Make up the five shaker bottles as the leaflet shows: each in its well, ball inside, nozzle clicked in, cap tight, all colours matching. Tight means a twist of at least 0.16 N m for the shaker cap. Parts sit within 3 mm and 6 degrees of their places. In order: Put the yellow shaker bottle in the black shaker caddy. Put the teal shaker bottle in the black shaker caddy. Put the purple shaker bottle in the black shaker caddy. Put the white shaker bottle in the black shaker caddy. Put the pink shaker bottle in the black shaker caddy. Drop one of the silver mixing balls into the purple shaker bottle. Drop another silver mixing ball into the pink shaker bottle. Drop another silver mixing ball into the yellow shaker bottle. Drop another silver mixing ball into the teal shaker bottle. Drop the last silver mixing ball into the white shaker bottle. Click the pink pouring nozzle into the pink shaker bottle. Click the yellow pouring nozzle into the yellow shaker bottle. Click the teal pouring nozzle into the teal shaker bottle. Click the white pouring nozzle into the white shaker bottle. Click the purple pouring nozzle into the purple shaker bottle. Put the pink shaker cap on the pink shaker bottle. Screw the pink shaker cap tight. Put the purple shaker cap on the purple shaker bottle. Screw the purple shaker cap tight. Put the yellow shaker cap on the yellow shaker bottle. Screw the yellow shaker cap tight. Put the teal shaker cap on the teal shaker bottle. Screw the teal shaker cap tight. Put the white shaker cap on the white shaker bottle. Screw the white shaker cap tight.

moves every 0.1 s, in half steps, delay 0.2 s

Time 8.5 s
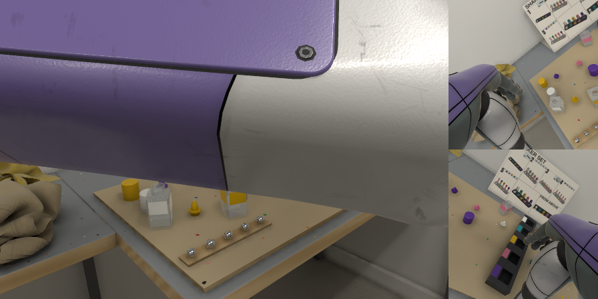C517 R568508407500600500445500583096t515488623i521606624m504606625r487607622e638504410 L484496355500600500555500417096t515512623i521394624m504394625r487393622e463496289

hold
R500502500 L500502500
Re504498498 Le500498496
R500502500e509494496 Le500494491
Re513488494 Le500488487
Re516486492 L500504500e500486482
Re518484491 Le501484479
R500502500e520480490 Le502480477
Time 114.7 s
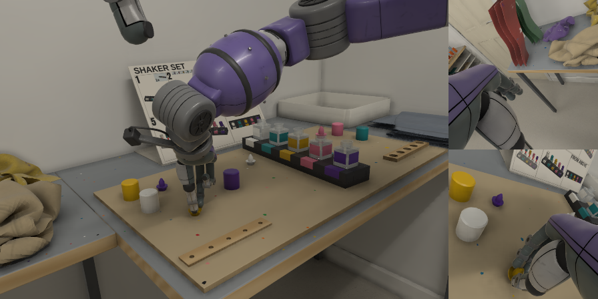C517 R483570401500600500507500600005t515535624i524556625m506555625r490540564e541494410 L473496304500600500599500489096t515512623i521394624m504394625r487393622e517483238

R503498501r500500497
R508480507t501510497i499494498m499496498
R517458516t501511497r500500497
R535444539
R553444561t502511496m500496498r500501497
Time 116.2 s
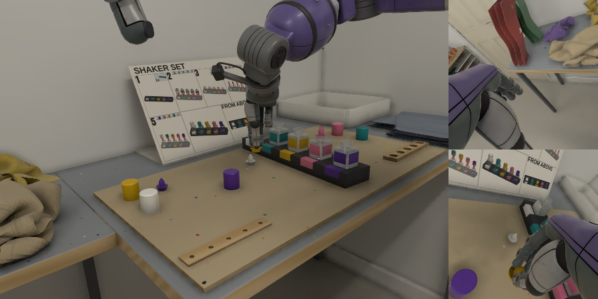C517 R519551440499600500510500600004t515537624i524557626m506554625r489543556e578478451 L473496304500600500599500488096t515512623i521394624m504394625r487393622e517483237

R575478579500502500500e597486530
R576480576
R572486573502504499500
R563494565
R546508548
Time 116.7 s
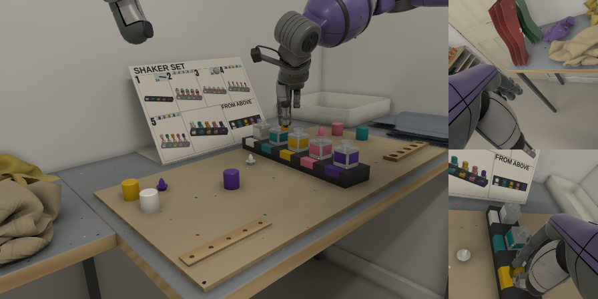C517 R538545460499600500511500599004t515537624i524557626m506554624r489543556e604476458 L473496304500600500599500488096t515512623i521394624m504394625r487393622e517483237

R529516532
R514514515
hold
hold
hold
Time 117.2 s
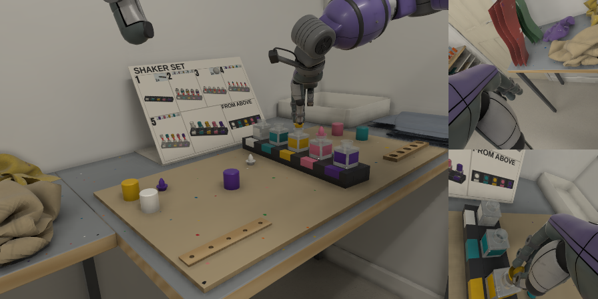C517 R545547467500600500512500599004t515537624i524557626m506554624r489543556e613478459 L473496304500600500599500489096t515512623i521394624m504394625r487393622e517483237

R497500499
R496502497
R496504497
R497508499
R498510501
R500512500
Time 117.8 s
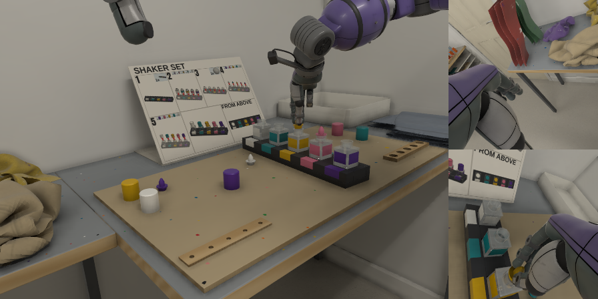C517 R545548467500600500512500599004t515537624i524557626m506554624r489543556e612478459 L473496304500600500599500489096t515512623i521394624m504394625r487393622e517483238

R500514500
R498518501
R498520501497500499500
R500520500t502510497i498491497m500498500
hold
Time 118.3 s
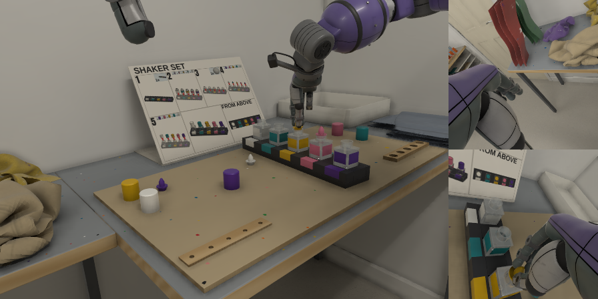C517 R545550467500600501512500599004t515537624i524556626m506554624r489543556e612479459 L473496304500600500599500488096t515512623i521394624m504394625r487393622e517483238

R499514498t501506499i499496499m500499500
R497508499t500501500i500499500m500500499
R499502498t500499500i500501500m500501500
R499500498t500499500i500502500m500502500
R500500500t500498500i500503500m500503500
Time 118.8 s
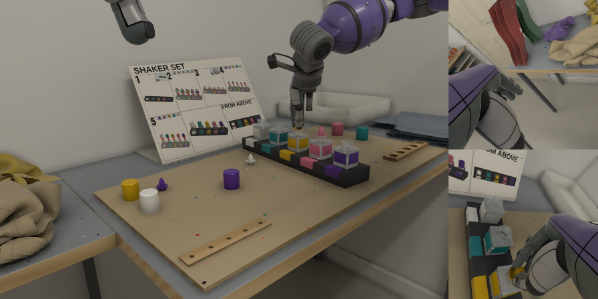C517 R545550467500600500512500599005t514535624i524556626m506554624r489543556e611479459 L473496304500600500599500489096t515512623i521394624m504394625r487393622e517483237

Rt500498500i500503500m500503500
R500500500t501492500i500510500m500511501r500499503
Ri500508500m501510501r500499505
Rt501495500r500499506
Rr501499506
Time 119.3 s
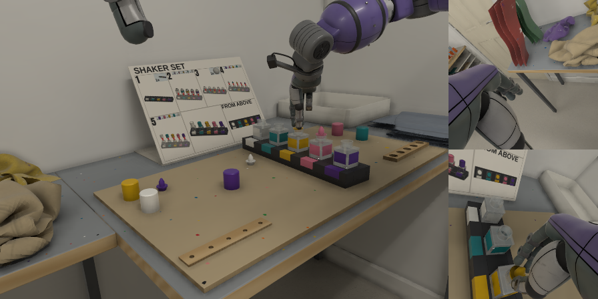C517 R545550467500600499512501599021t515528624i524566626m506564625r489542558e611479459 L473496304500600500599500489096t515512623i521394624m504394625r487393622e517483237

R503494501r501499505
R508474503
R521464505r500499502
R544486512500498500500
R563518518500496500500i500498499r500500501
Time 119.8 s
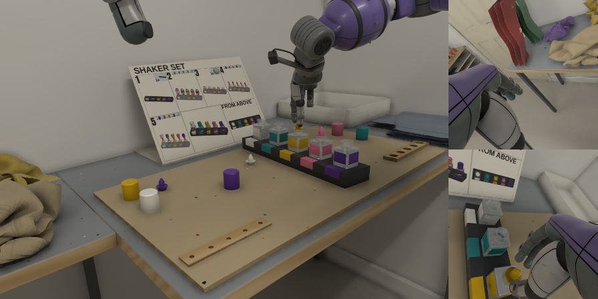C517 R546547467500600500512500599025t515527624i524567626m507566625r490541565e613478459 L473496304500600500599500489096t515512623i521394624m504394625r487393622e517483237

R566542521500494500500t500505499i500496499m500498499r500500499
R558552518500494500500t500499500i500499500m500501500r500501500
R553560516t500503500i500499500m500499500
R546560515500496500500t501507498i500497499m500497499r500500498
R532552511t501510498i499495499m500495499r500500497
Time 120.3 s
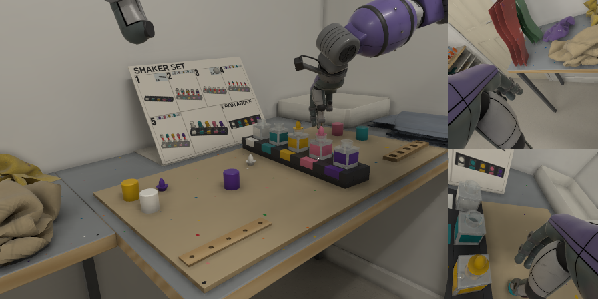C517 R561555472500600499508501600023t515528624i524565625m507566625r490541566e631483457 L473496304500600500599500489096t515512623i521394624m504394625r487393622e517483237

R519540506t500498501i500502501m500501501r500499501
R508522503t499494502
Rm500503501
Ri500501500
hold
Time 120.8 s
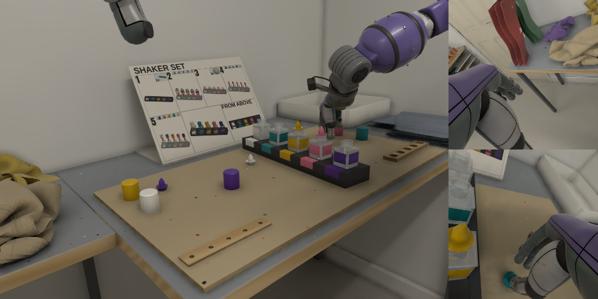C517 R566564473500600499506501600022t515529624i524565626m507566625r490540566e634485456 L473496304500600500599500489096t515512623i521394624m504394625r487393622e517483237

R500504500
R502514499
R504522498
R504522498
R504520498t500505500i500496500m500496500
R502516499t500506500i500494500m500495500
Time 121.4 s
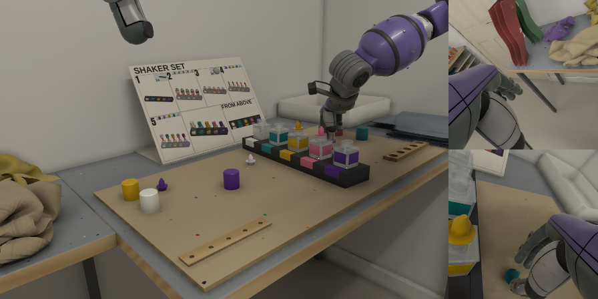C517 R567567473500600499506501600022t515529624i523565626m507566625r490540566e633486457 L473496304500600500599500489096t515512623i521394624m504394625r487393622e517483238

R500510500i500494500m500495500
Rt500505500i500494500m500495500
Rt500505500i500494500m500495500
Rt500505500i500494500m500495500
R501502502t500500499i500499500m500495500
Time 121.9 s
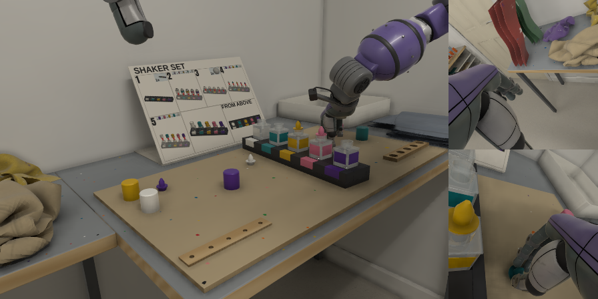C517 R567570473500600499506501600009t515535625i524558626m507559625r490540566e632486457 L473496304500600500599500489096t515512623i521394624m504394625r487393622e517483237

R503504501t500504498i499496498m500499499
R503506501t501509497i499495498m499498498r500501498
Rt501513497i499494498m499497498r500500497
Rr500500497
Rt502512497i499493498r500500497
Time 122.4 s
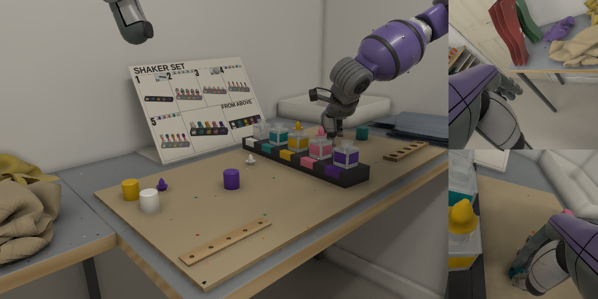C517 R567570473500600500506500600005t515536624i524556626m506556625r490540565e632486457 L473496304500600500599500489096t515512623i521394624m504394625r487393622e517483237

Rt502513496i498492497m500496498r500500497
R498496501r500500497
R490476503r500500497
R475452508r500501497
R456438515500498500500r500501497
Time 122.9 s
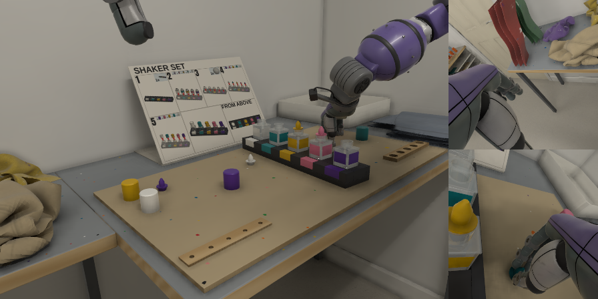C517 R567568473500600499506501600004t514537625i524556626m506556625r490540560e632486457 L473496304500600500599500489096t515512623i521394624m504394625r487393622e517483238

R440430519502496499500
R432432520502496499500
R430434521500496500500r500501499
R428436520500496500500
R428444518501496502500
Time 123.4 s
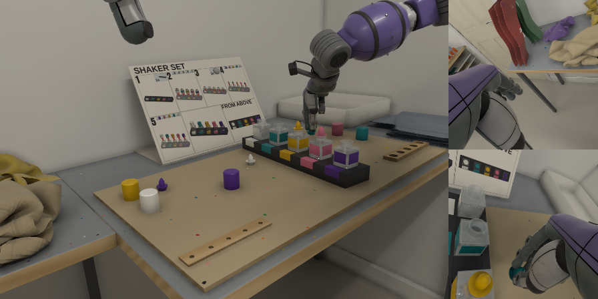C517 R552551478500600500504500600004t514537625i524556626m506556625r490541557e624482458 L473496304500600500599500489096t515512623i521394624m504394625r487393622e517483238

R424464518501496502500t503512496r500501499
R433490518500496500500
R457516512
R486528507
R499522503
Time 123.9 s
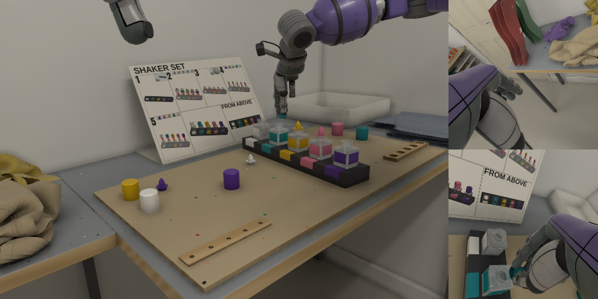C517 R535545482500600500501500600004t514537624i524556626m506556625r490543555e609479459 L473496304500600500599500489096t515512623i521394624m504394625r487393622e517483238

hold
hold
hold
R500502500
R501504502499500503500e500494500
R501508502
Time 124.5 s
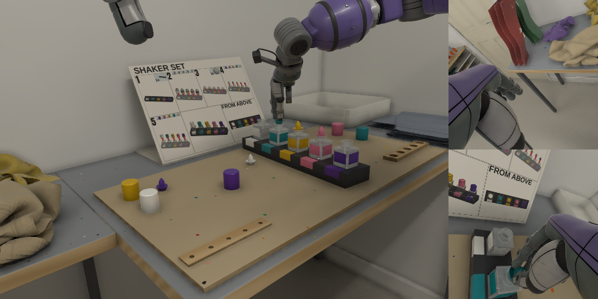C517 R535548483500600500501500600004t514537624i524556626m506556625r490543555e609480459 L473496304500600500599500489096t515512623i521394624m504394625r487393622e517483237

R500510500
R500514500
R501516502
R503520501
R503522501499500498500
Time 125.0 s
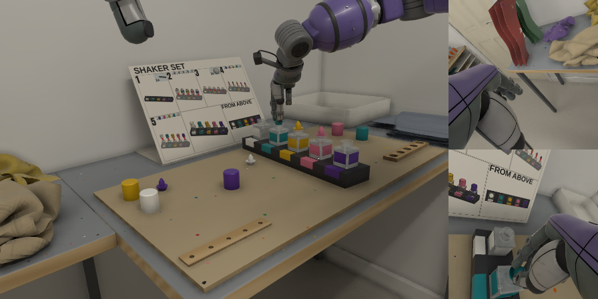C517 R535549483498600500500500600003t514537624i524556626m506556625r490543555e609480459 L473496304500600500599500489096t515512623i521394624m504394625r487393622e517483238

R502526499
hold
Rt502510497i498494498m500498499
R503514501t501504499i499498499m500499500
R502508499t500499500i500501500m500501500
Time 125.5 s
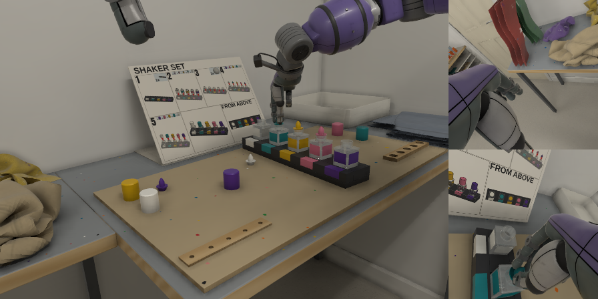C517 R535550483498600500501500600004t514537624i524555625m506555624r490543555e608480459 L473496304500600500599500489096t515512623i521394624m504394625r487393622e517483238

R502504499t500499500i500501500m500501500
R502502499t500498500i500502500m500502500
Rt500498500i500503500m500503500
Rt501495500i500507500m500506500r500500501
Rt501492500i501512500m500512501r500499505
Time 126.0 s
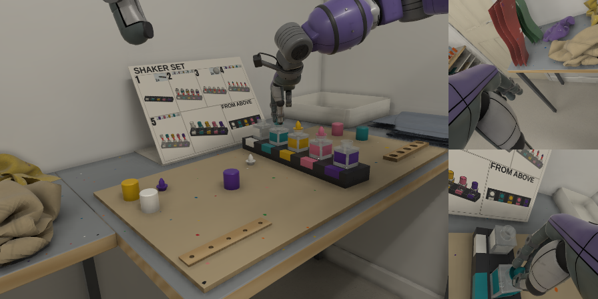C517 R535550483499600500500500600008t514534625i524557625m506557624r490543555e608480459 L473496304500600500599500489096t515512623i521394624m504394625r487393622e517483238

Ri500513500m501512501r500499506
Rt500496500i500511501m501505501r500499505
Ri499502500m500499500r500499505
Ri500497500r500499504
R500498500i500496500r500499503
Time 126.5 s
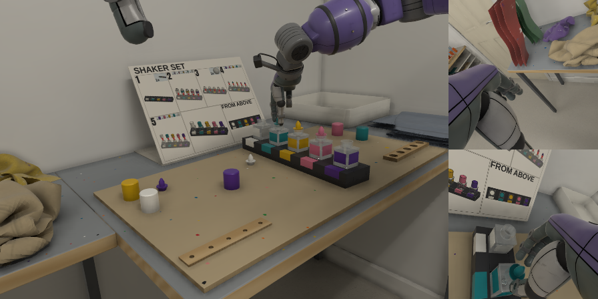C517 R535550483499600500500500600028t515527625i524571625m507569625r490542562e608480459 L473496304500600500599500489096t515512623i521394624m504394625r487393622e517483238

Rr500499502
R498482501
R496460500
R481454489
R462468474500502500500
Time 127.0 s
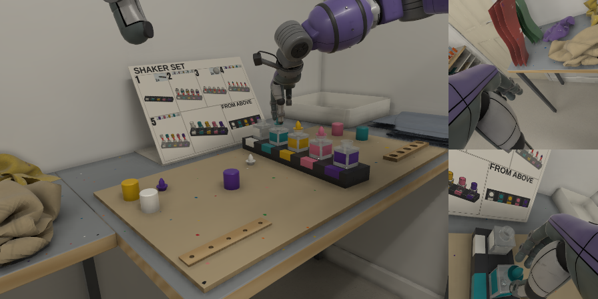C517 R535547483499600499500501600026t515526625i524567625m506567625r490540566e609479459 L473496304500600500599500489096t515512623i521394624m504394625r487393622e517483238

R448498459499504498500
R443528452501506497500t500502500i500499500m500499500
R446548451t501504499i500498500
R449554456500504500500t500501500i500499500
R455558464501504502500
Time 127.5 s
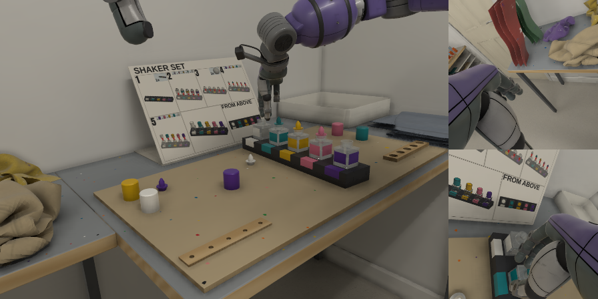C517 R523548473500600500504500600023t515528624i524566625m506566625r490540566e594480457 L473496304500600499599500489096t515512623i521394624m504394625r487393622e517483238

R462562468500504500500e438524479
R472560476e453522481
R483548488
R493532495
R499514498501500502500
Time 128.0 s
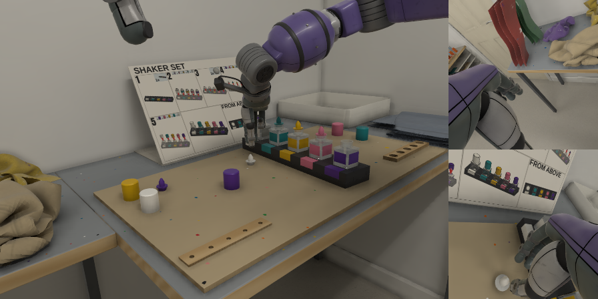C517 R514562466501600500506500600023t515528625i524566625m506566625r490540566e581485452 L473495304500600500599500489096t515512623i521394624m504394625r487393622e517482237

hold
hold
R499508498
R498518496
R498522496
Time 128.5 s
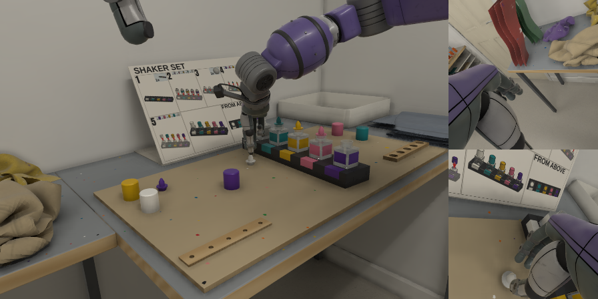C517 R514564466500600500506500600023t515528625i524566625m506566625r490540566e581486452 L473496304500600500599500489096t515512623i521394624m504394625r487393622e517482237

R501520497t500503500i500497500m500498500
R502516499t500505500i500495500m500495500
R500512500t500505500i500495500
Rt500505500i500495500m500495500
Rt500505500i500495500m500495500
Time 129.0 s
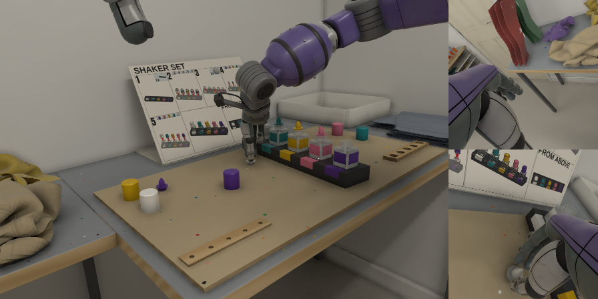C517 R514569465500600500506500600015t515532625i524562625m506562625r490540566e580489451 L473496304500600500599500489096t515512623i521394624m504394625r487393622e517482237

Rt500505500i500495500m500495500
Rt500505500i500494500m500495500
R500502500t500501500i500499500m501500500
Rt501506498i499498499m500498499r500500499
R502504499t501510496i498496498m500496498r500500497
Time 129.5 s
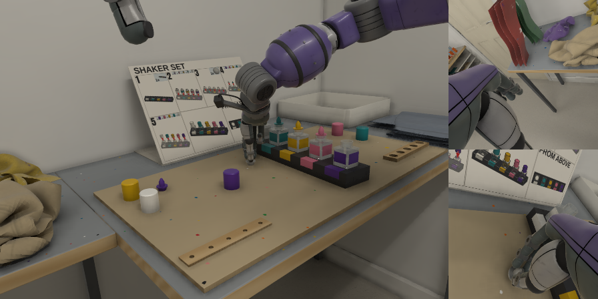C517 R514569465500600500506500600006t515535625i524556626m506557626r490540566e580489451 L473496304500600500599500489096t515512623i521394624m504394625r487393622e517482237

Rt501513495i498494497m499494497
Rt501511496r500500497
Rr500500497
R501496502
R501476506r500500497
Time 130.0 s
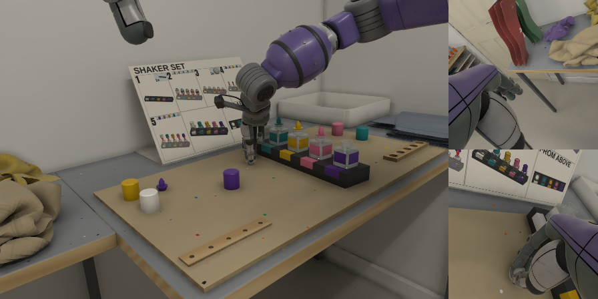C517 R514570465500600500506500600004t515537624i523557625m506557625r490540562e580489451 L473496304500600500599500489096t515512623i521394624m504394625r487393622e517482237

R503452514
R509436536r500501497
R517434556499498498500
R521440570
R525444577498496501500r500501499
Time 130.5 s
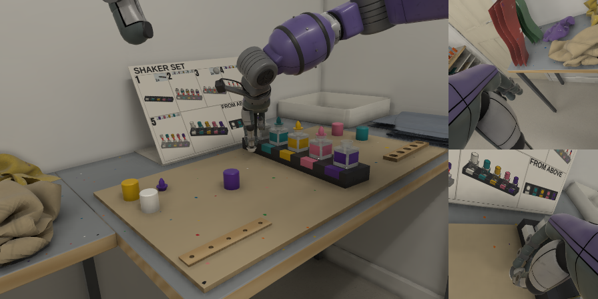C517 R516558472500600500506500600004t515537624i523557625m506557625r490541558e585484454 L473496304500600500599500489096t515512623i521394624m504394625r487393622e517482237

R528450578
R527454576500496500500
R528464578r500501499
R527478576501496502500
R520502555
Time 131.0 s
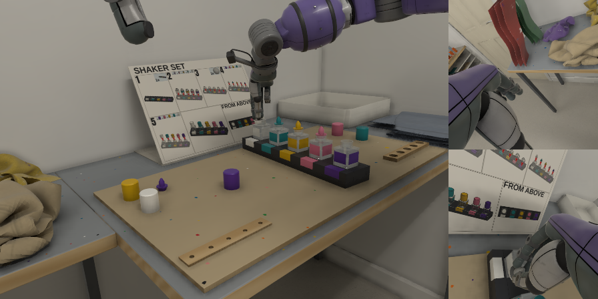C517 R523546492500600499503501600004t515537624i523557625m506557625r490542557e595480457 L473496304500600500599500489096t515512623i521394624m504394625r487393622e517482237

R510518529
R502518508
hold
R500502500
hold
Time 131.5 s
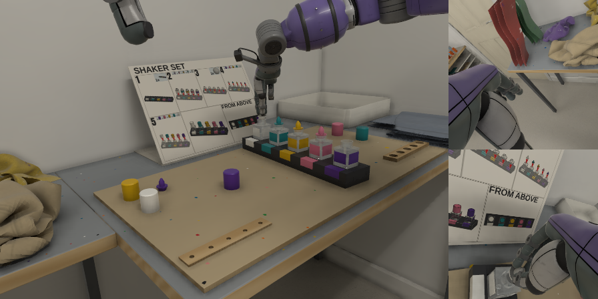C517 R525547499499600499502501600004t515537624i523557625m506557625r490543556e597481457 L473496304500600500599500489096t515512623i521394624m504394625r487393622e517482237

hold
hold
hold
hold
R496502500498500501500
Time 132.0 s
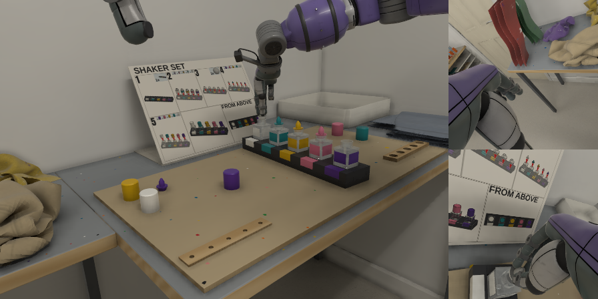C517 R525548499499600499502501600004t515537624i523557625m506557625r490543556e597481457 L473496304500600500599500489096t515512623i521394624m504394625r487393622e517482237

R495504498t500510497
R496508497
R499512498
R500516500
R500520500
